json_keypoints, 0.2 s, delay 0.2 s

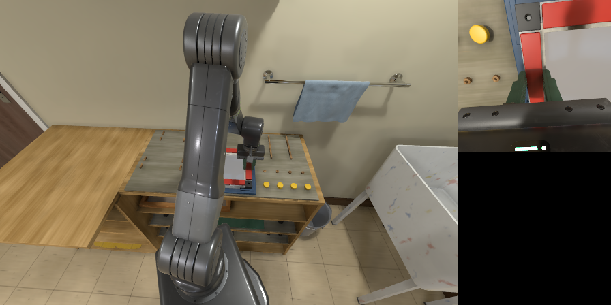R 369 -310 842, 0 0 -100, 43 90 0, 25. Base. Camera -94 -31 1486, 65 -26 -72, -37 -93 0
{"arm": {"points": [368.8, -310.0, 961.5, 359.6, -330.6, 841.5, 378.8, -289.9, 841.5]}, "base": [0.0, 0.0, 0.000]}

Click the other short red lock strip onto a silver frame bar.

{"arm": {"points": [368.1, -310.8, 959.1, 355.8, -338.1, 839.1, 381.3, -283.9, 839.1]}}
